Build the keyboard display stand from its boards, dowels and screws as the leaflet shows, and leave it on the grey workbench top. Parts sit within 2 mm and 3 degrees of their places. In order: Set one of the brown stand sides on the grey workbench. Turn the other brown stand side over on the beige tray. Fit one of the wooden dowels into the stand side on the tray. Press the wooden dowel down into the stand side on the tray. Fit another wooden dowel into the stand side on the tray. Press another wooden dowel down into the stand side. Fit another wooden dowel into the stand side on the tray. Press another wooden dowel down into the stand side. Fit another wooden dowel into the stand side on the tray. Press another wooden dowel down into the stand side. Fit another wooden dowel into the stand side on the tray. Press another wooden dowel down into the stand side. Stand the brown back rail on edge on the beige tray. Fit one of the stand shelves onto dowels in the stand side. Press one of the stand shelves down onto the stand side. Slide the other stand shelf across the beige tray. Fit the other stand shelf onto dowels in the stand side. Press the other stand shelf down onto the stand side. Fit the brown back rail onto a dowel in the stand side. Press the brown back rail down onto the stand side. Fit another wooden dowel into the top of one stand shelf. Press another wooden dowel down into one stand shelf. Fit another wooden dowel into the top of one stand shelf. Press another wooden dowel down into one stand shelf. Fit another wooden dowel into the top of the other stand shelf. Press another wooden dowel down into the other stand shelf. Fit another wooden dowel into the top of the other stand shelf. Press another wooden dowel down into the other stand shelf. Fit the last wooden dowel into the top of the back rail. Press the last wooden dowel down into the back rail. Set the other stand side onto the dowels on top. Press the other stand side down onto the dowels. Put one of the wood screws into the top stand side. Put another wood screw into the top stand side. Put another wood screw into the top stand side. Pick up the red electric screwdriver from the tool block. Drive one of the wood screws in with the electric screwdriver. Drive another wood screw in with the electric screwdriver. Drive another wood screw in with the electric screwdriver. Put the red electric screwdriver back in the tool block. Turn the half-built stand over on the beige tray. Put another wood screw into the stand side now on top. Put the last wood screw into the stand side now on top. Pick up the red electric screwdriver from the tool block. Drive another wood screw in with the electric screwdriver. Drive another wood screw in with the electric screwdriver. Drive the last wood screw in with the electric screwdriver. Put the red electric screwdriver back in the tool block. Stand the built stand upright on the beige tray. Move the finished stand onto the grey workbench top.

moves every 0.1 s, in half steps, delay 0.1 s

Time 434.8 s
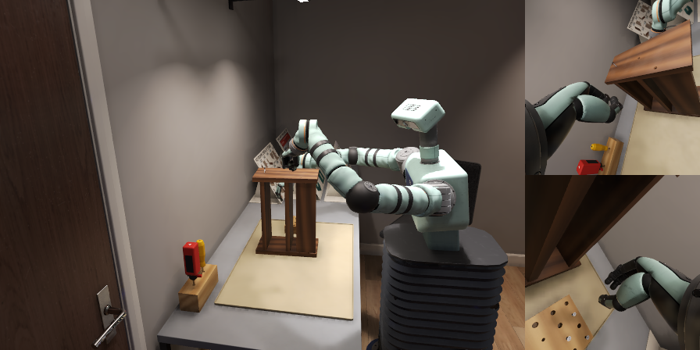C518 R520669662496600501401496489020t513523604i520556606m505556605e608628703 L521607572496600504562506422000t529446586i517465553m505467553e569602496

R523596515498506493500
R523588515500506494500e513536499
R516552509e507518498
hold
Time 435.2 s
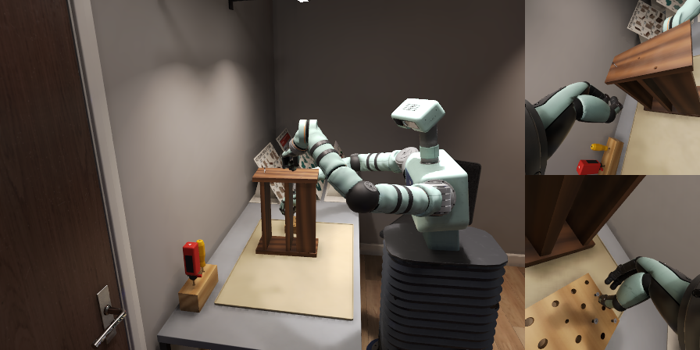C518 R525690666501600500400500493020t513523604i520556606m505556605e612638704 L521607572496600504562506422000t529446586i517465553m505467553e569602496

R502498501
hold
R501498498
R501510498500502500500
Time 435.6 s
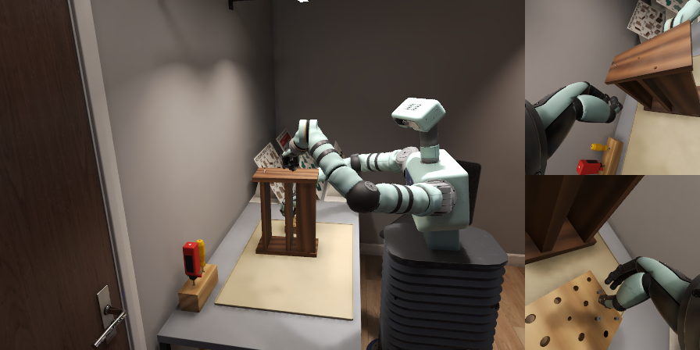C518 R525690666501600500400501493020t513523604i520556606m505556605e612638704 L521607572496600504562506422000t529446586i517465553m505467553e569602496

R501522498
R501522498499500502500
R501516498
hold
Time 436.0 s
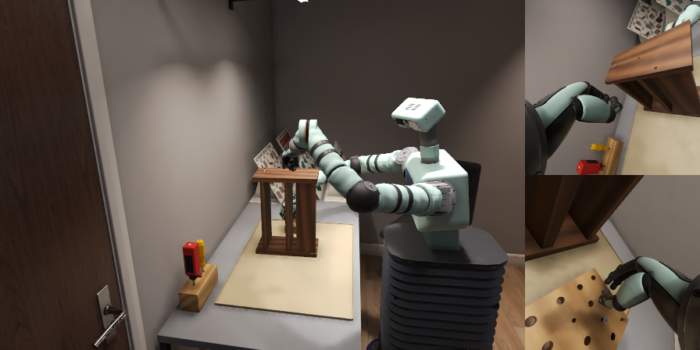C518 R524695665500600500400500494020t513523604i520556606m505556605e612641703 L521607572496600504562506422000t529446586i517465553m505467553e569602496

R502500501
R502498501
hold
hold
hold
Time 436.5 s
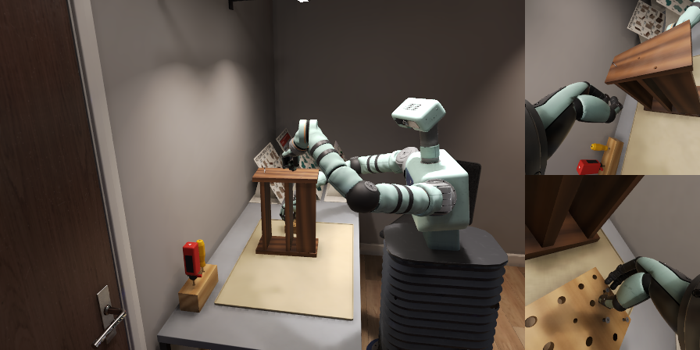C518 R524696665500600500400500494020t513523604i520556606m505556605e612641703 L521607572496600504562506422000t529446586i517465553m505467553e569602496

Rt500504500i500494500m500495500
hold
Rt500504500i500493499m500495500
Rt499504500i500493499m500495500
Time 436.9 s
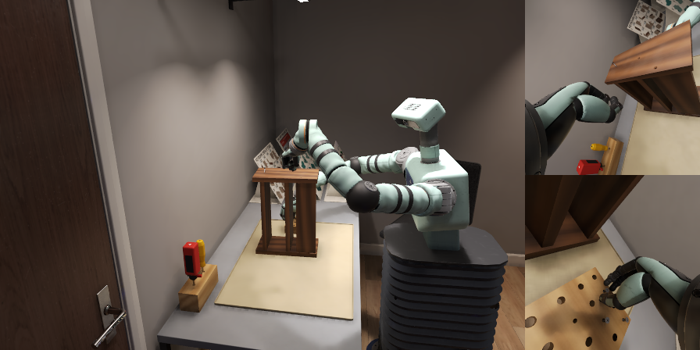C518 R524696665500600500400500494013t513526604i520551606m505552605e612641703 L521607572496600504562506422000t529446586i517465553m505467553e569602496

Rt499504500i500494500m500495500
Rt499504500i500495500m500495500
Rt500505500i499495500m500495500
Rt500505500m500495500
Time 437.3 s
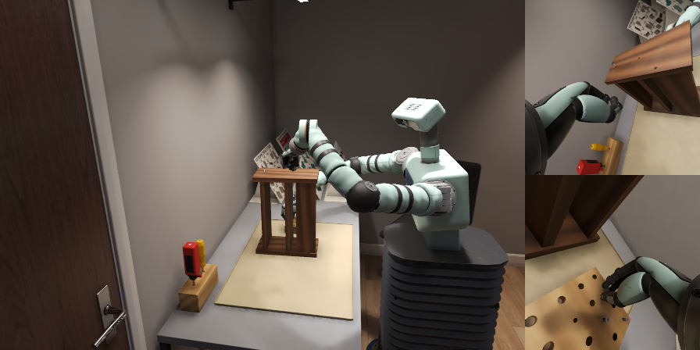C518 R524696665500600500400500494003t512530605i521545606m505546605e612641703 L521607572496600504562506422000t529446586i517465553m505467553e569602496

R502496499t500502499i499498499m500499499
R502490501t501504499i499498499
R502478501t501504498m500500499
R502466499t501505499i500496499m500497500
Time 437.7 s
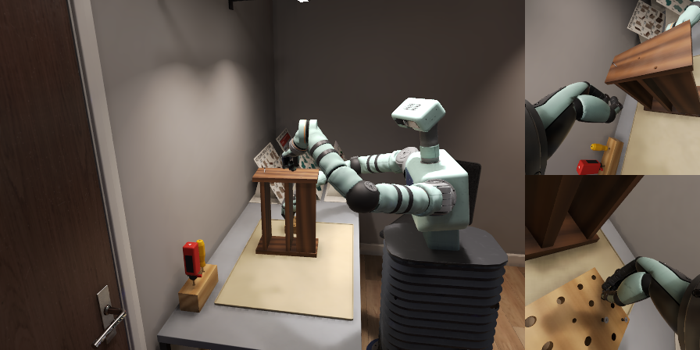C518 R524694666500600500400500494000t513532605i520544606m505545605e612640704 L521608572497600504562506422000t529446586i517465553m505467553e569602496

R502458499
R502452499
R501440496504498501500
R496420491507490504500
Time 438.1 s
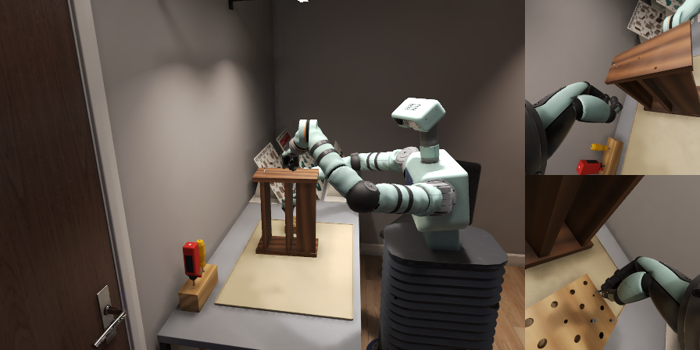C518 R524683665499600501400499493000t513534604i520541605m506542605e612635705 L521607572496600504562506422000t529446586i517465553m505467553e569602496

R494404484509486505500t500502499
R495396482507484504500
R495396480505484504500
R496396478504484501500m500499499
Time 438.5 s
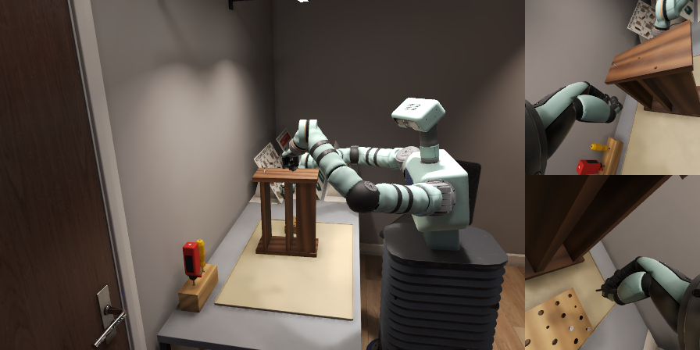C518 R522662662495600506402496482000t513535604i520540605m505542605e609625704 L521607572496600504562506422000t529446586i517465553m505467553e569602496

R497396476502486501500
R497396474502486501500
R498398470500486500500
R499398466501484498500
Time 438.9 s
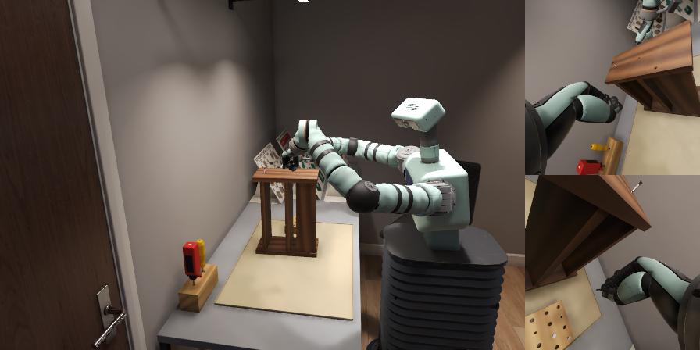C518 R521639656494600507404497471000t513535604i520541605m506542605e605614701 L521607572496600504562506422000t529446586i517465553m505467553e569602496

R500400463501484498500
R500402458499486498500
R499406452497486497500
R502410444497484497500
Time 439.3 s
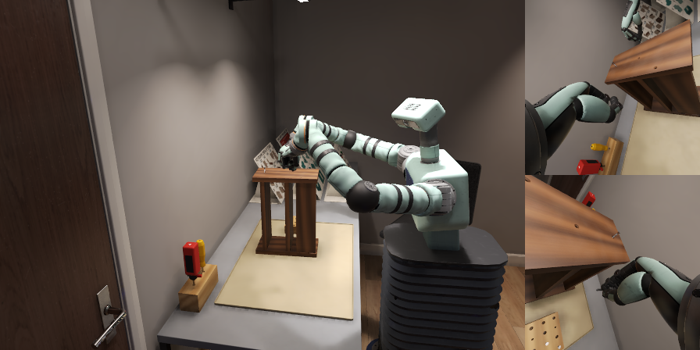C518 R521618647496600505409499459000t512535604i520541605m506542605e599603692 L521607572496600504562506422000t529446586i517465553m505467553e569602496

R504422435497484497500
R506434423497484497500
R507456412495486496500
R509486405495488496500
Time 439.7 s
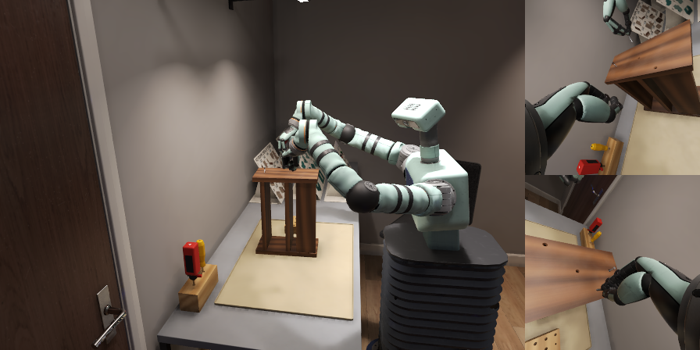C518 R521605632498600503414500450000t512535604i520541605m506542605e595596683 L521607572496600504562506422000t529446586i517465553m505467553e569602496

R509510426496492499500
R505526468
R503526497498498499500
hold
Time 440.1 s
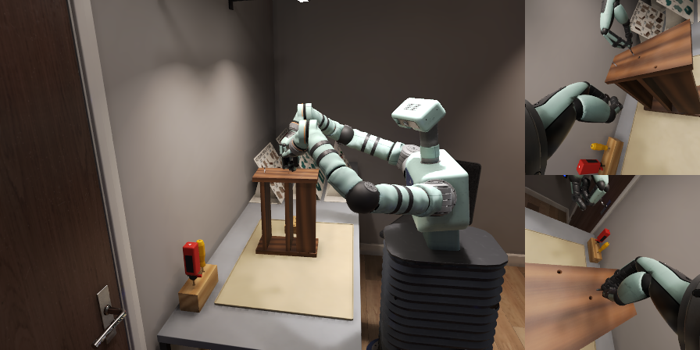C518 R522609619500600500416500445000t512535604i520541605m506542605e591597676 L521608571497600504562506422000t529446586i517465553m505467553e569602496

R505500504
hold
hold
R503500503
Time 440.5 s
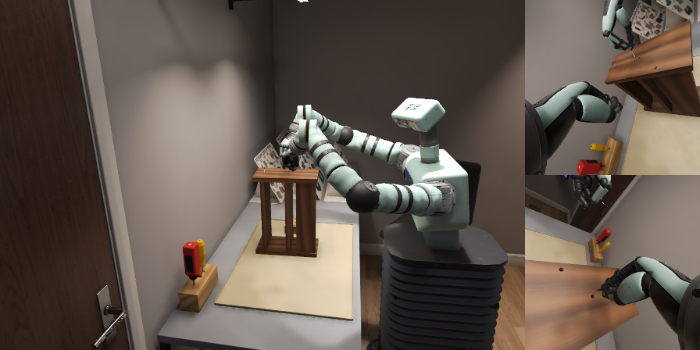C518 R522609620500600500416500445000t512535604i520541605m506542605e591597677 L521607571496600504562506422000t529446586i517465553m505467553e569602496

R504504507
R505504510
R506502508
R506502508
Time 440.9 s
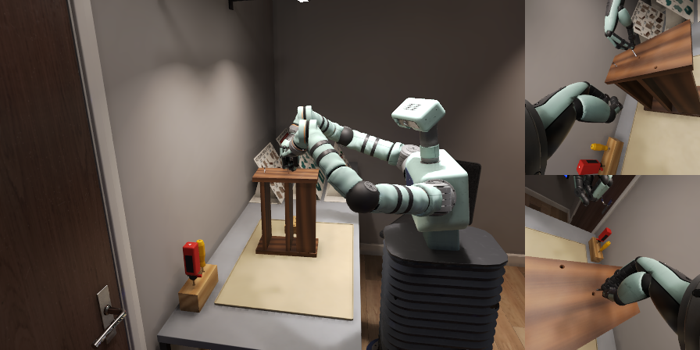C518 R523610621500600500416500445000t512535604i520541605m506542605e591598678 L521608571497600504562506422000t529446586i517465553m505467553e569602496

R507504506
R505502504
hold
hold
R502498501
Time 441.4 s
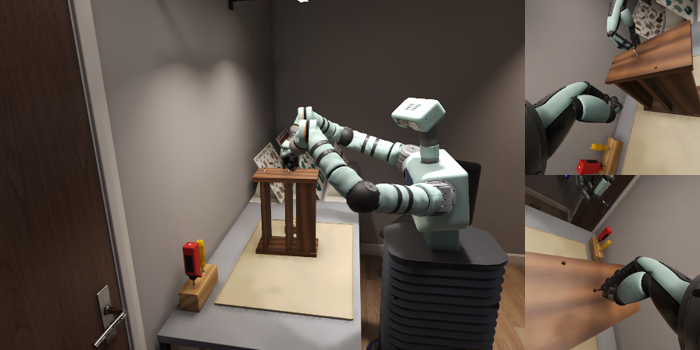C518 R523611622500600500416500445000t512535604i520541605m506542605e592599679 L521607571496600504562506422000t529446586i517465553m505467553e569602496

R501500502
R503502503
R504504501
R502506499
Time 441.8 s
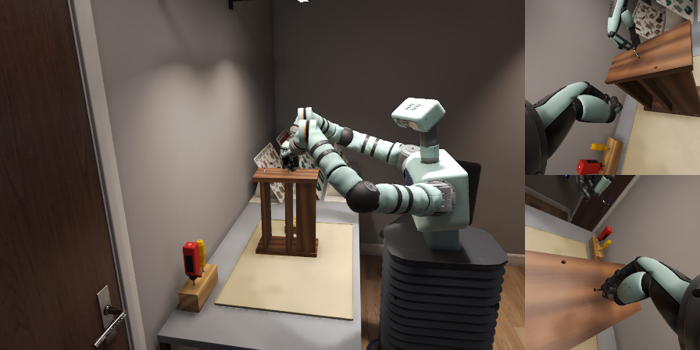C518 R523612622500600500416500445000t512535604i520541605m506542605e592599680 L521607571496600504562506422000t529446586i517465553m505467553e569602496

R503506497
R504506495
R502508494
R502508494
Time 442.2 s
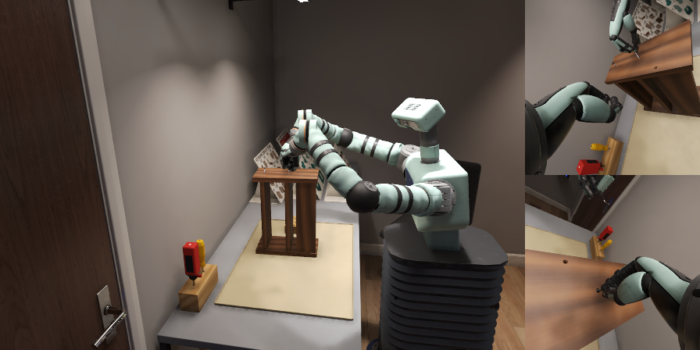C518 R523614621500600500416500445000t513535604i520541605m506542605e592600680 L521607571496600504562506422000t529446586i517465553m505467553e569602496

R504506495
Rt500498500i500503500m500503500
Rt500492501i501509501m500509501
R504498501t500489501i500514501m501513501
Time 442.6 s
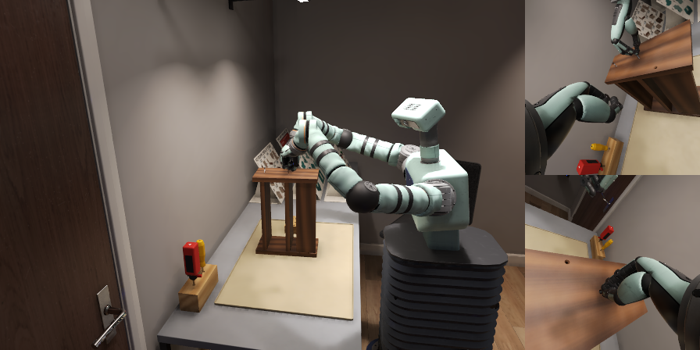C518 R523616620500600500416500445000t513534603i520542605m505543604e591601680 L521607571497600504562506422000t529446586i517465553m505467553e569602496

Rt500490501i500513500m500512501
hold
Rm499503500
Ri500501500
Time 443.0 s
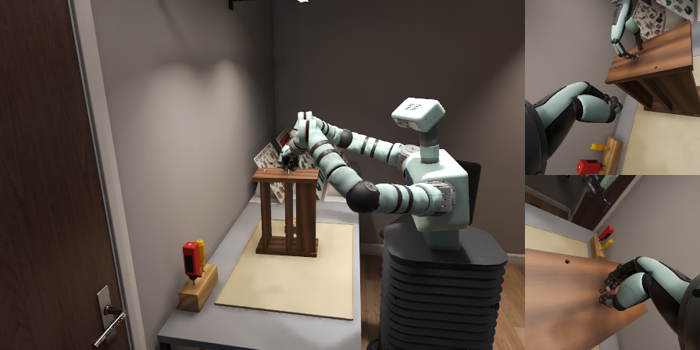C518 R523616620500600500416500445020t513524605i520556605m505556605e591601680 L521607571496600504562506422000t529446586i517465553m505467553e569602496

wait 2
R502494501
R502486501
R504478501
R504474501
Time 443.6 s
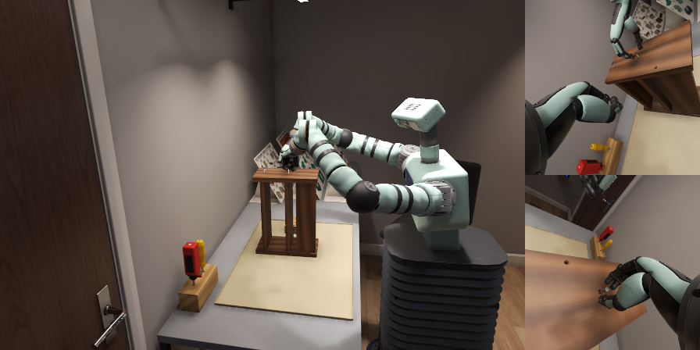C518 R523615620500600500416500445020t513523605i520556605m505556605e591601679 L521608571497600504562506422000t529446586i517465553m505467553e569602496

R504474501
R504482501
hold
hold
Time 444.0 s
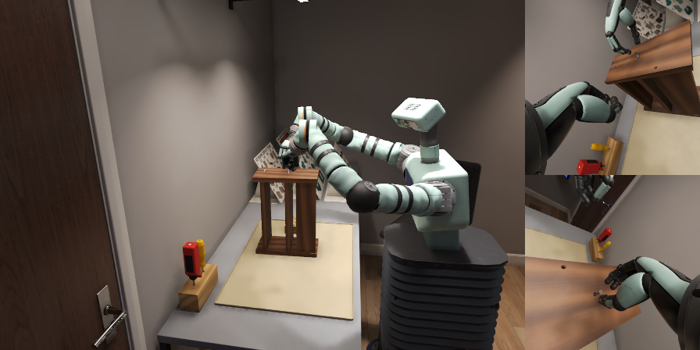C518 R523610620500600500416500445020t513523605i520556605m505556605e591598678 L521607571496600504562506422000t529446586i517465553m505467553e569602496

hold
R519500543501508498500
R534504583501516496500
R541518595501516496500
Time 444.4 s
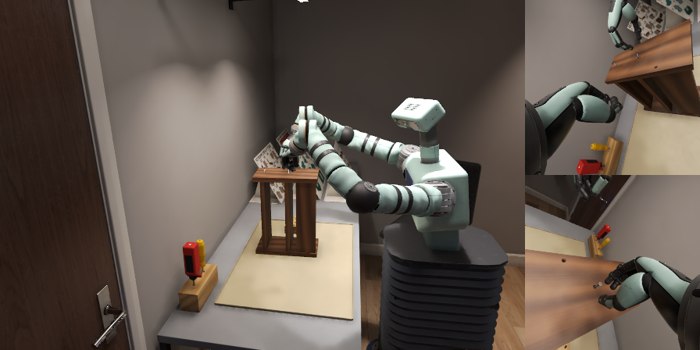C518 R525611626501600500414501449020t513523605i520556605m505556605e593598681 L521608571497600505562506422000t529446586i517465553m505467553e569602496

R542536591501516498500
R539556580500516500500
R535570566500514500500
R533580553500514500500
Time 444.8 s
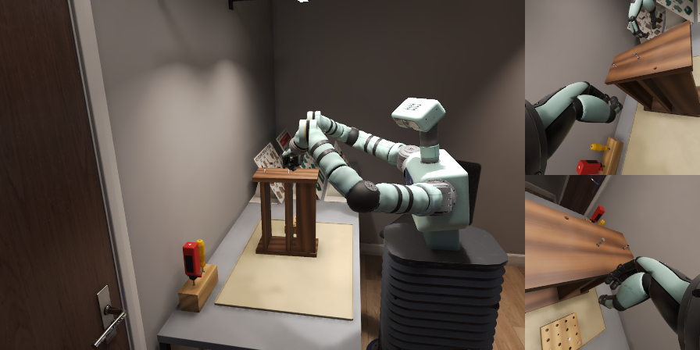C518 R533621645501600500409501459020t513523605i520556605m505556605e604603698 L521607572496600504562506422000t529446586i517465553m505467553e569602496

R531588544501514502500
R527592537501512502500
R524594532501510502500
R523596529499512502500
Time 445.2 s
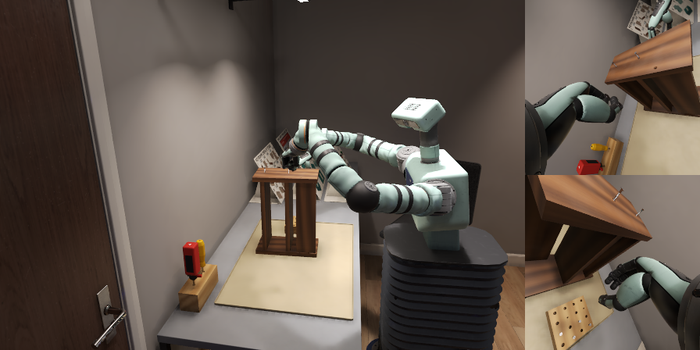C518 R540644655499600501405499470020t513523605i520556605m505556605e617615710 L521607572496600504562506422000t529446586i517465553m505467553e569602496

R522596525499512502500
R521596523501512502500
R520598525500514500500
R520598525500514500500
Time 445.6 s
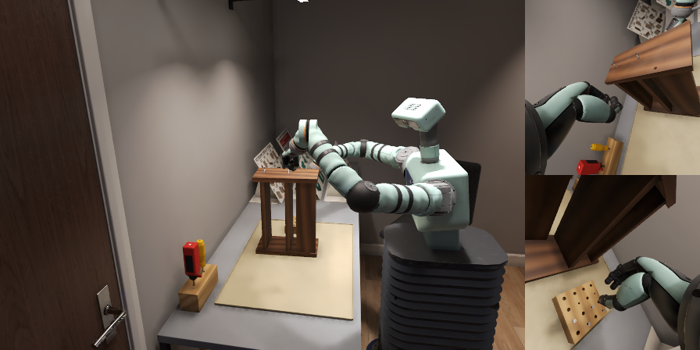C518 R544667661498600501402498479020t513523605i520556605m505556605e625625714 L521607572496600504562506422000t529446586i517465553m505467553e569602496

R517596526500516500500
R517596528499518498500
R517588528497518495500
R511550518499512498500
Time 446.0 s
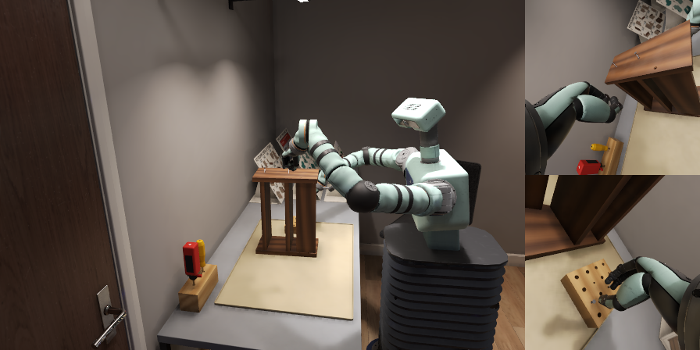C518 R547686667499600500400499491020t513523605i520556605m505556605e628632715 L521607572496600504562506422000t529446586i517465553m505467553e569602496

R505514506
hold
R502496499
hold
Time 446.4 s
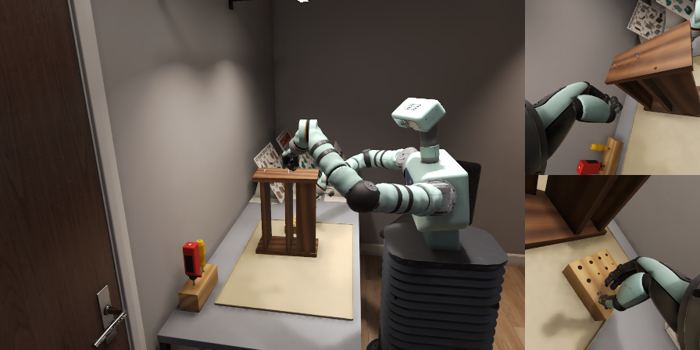C518 R548690668500600500400500494020t513523605i520556605m505556605e630636715 L521607572496600504562506422000t529446586i517465553m505467553e569602496

hold
R501496498
hold
R501496498
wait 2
R502510499
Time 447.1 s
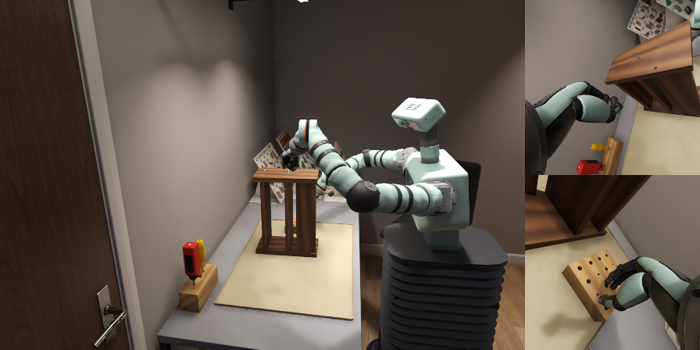C518 R548690668500600500400500494020t513523605i520556605m505556605e630636715 L521607572496600504562506422000t529446586i517465553m505467553e569602496

R504522499
R504522499
R502516501
R502508501
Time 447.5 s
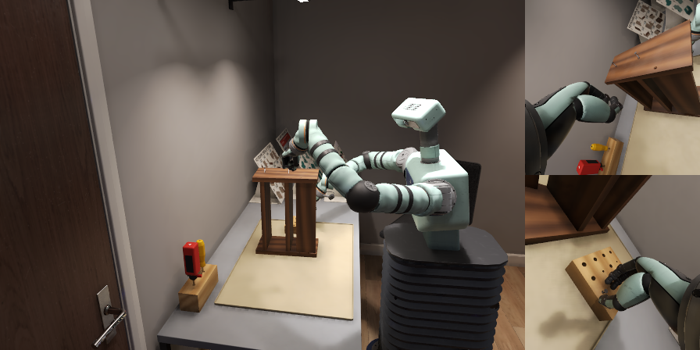C518 R548695668500600500400500494020t513523605i520556605m505556605e630638715 L521607572496600504562506422000t529446586i517465553m505467553e569602496

R502500499
hold
R502496499500498500500
hold
hold
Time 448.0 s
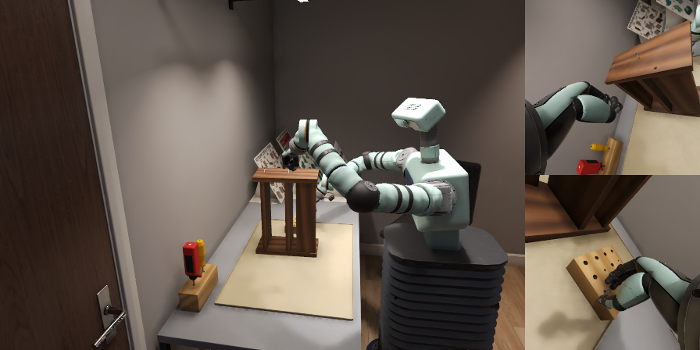C518 R548696668500600500400500494020t513523605i520556605m505556605e630639714 L521607572496600504562506422000t529446586i517465553m505467553e569602496

hold
Rt500506500i500496500m500495500
hold
Rt500506500i500495500m500495500
Rt500505500i500495500m500495500
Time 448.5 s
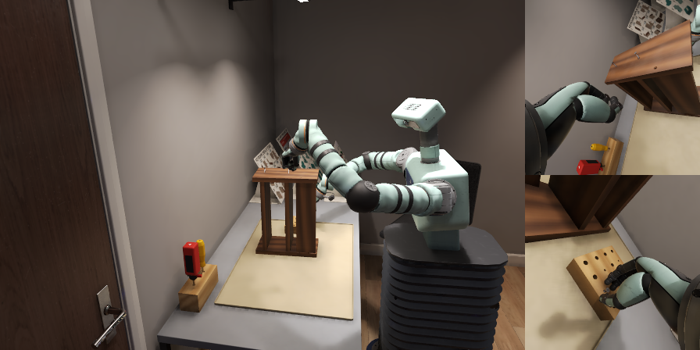C518 R548696668500600500400500493014t513527605i520553605m505553605e630639714 L521607572496600504562506422000t529446586i517465553m505467553e569602496

Rt500505500i500495500m500495500
Rt500505500i500495500m500495500
Rt500506500i500495500m500495500
Ri500495500m500495500
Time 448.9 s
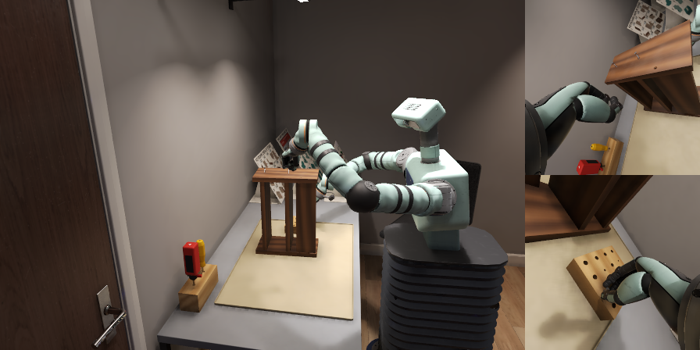C518 R548695668500600500400500493002t513532605i521547605m505546606e630638714 L521607572496600504562506422000t529446586i517465553m505467553e569602496

Rt500503498i499499499m500499499
Rt500505498i499499499m500499499
Rt500506498i499498499m500498499
Ri499496499
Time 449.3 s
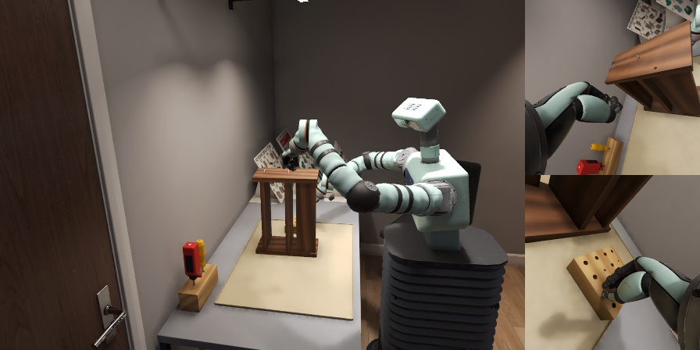C518 R548696668500600500400500493000t513534605i520546605m505544605e630639714 L521607572496600504562506422000t529446586i517465553m505467553e569602496

hold
hold
R501490498
R502478499
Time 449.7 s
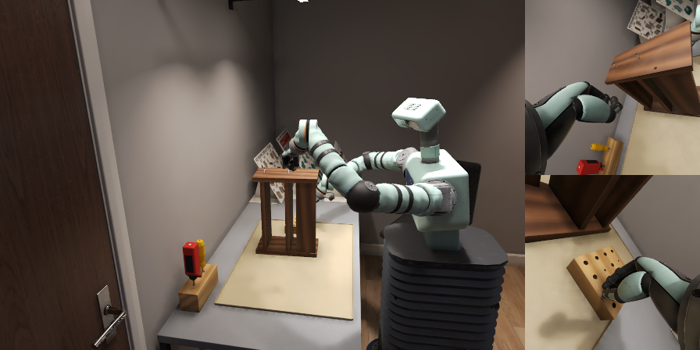C518 R548695668500600500400500493000t513534605i520545605m505543605e630639714 L521607572496600504562506422000t529446586i517465553m505467553e569602496

R502466501
R502460501
R502456499
R499444496500498500500
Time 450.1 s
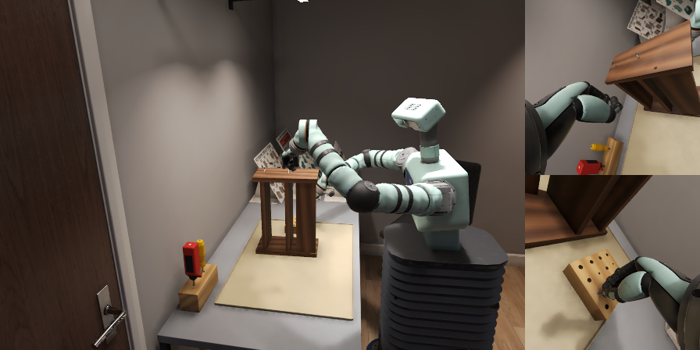C518 R548690668500600500400500493000t512536604i520544605m505543605e630635715 L521607572496600504562506422000t529446586i517465553m505467553e569602496

R495426490500492500500t501503499i500499500
R492412485500488500500
R491404481499488502500
R490400476499488502500
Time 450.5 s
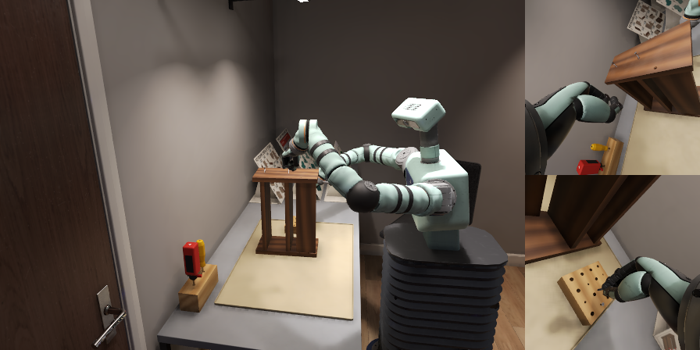C518 R547674667500600500401500488000t513538604i520543605m505543605e629627716 L521607572496600504562506422000t529446586i517465553m505467553e569602496

R488402476502488501500
R487402471502488501500
R488402469499490502500
R489404466499492502500
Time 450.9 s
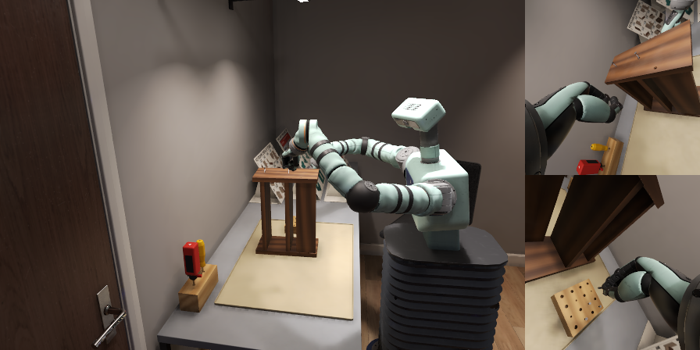C518 R544653661499600501402499479000t514538604i520543605m505543605e624618714 L521607572496600504562506422000t529446586i517465553m505467553e569602496

R488404463500492500500
R489406459500490500500
R488408455501490502500
R487412451501492502500
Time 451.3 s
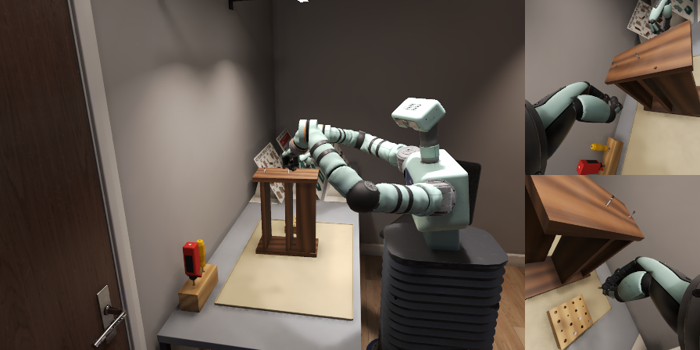C518 R540630652498600501404498471000t514538604i520543605m505543605e614607707 L521607572496600504562506422000t529446586i517465553m505467553e569602496

R488414447499492502500
R488418440499490502500
R490424433500488500500
R490434426500488500500
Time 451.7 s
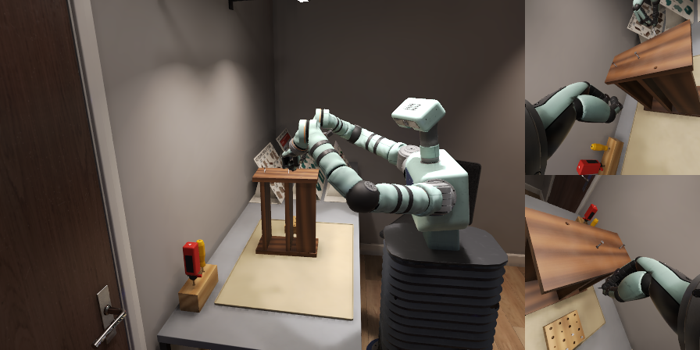C518 R537611639497600501407498464000t514538604i520543605m505543605e604597696 L521607572496600504562506422000t529446586i517465553m505467553e569602496

R490444418500488500500
R493460410500484500500
R494480405500482500500
R496500405498484499500
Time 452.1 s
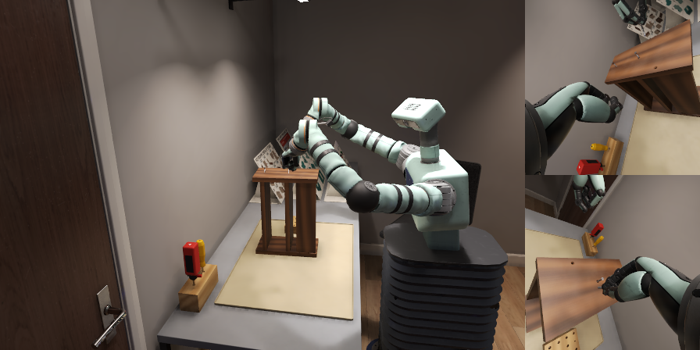C518 R535602623498600501410499456000t514538604i520543605m505543605e598591685 L521607571496600504562506422000t529446586i517465553m505467553e569602496

R499518410498484499500
R500528434498486499500
R502532471
R505526497
